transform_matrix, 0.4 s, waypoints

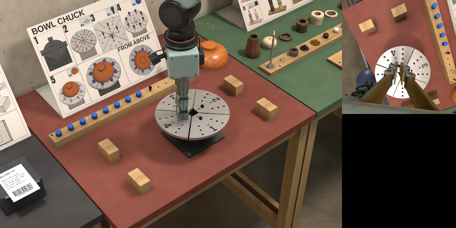R 570 383 120, 0 0 -100, 93 -36 0, 8. Camera -531 977 1192, 67 -34 -65, -47 -88 -3
matrix: 0.362 0.932 0.000 0.570 0.932 -0.362 -0.005 0.383 -0.004 0.002 -1.000 0.120; gripper: 0.008

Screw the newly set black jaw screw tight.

matrix: 0.639 0.769 -0.003 0.571 0.769 -0.639 -0.005 0.382 -0.005 0.001 -1.000 0.120; gripper: 0.016
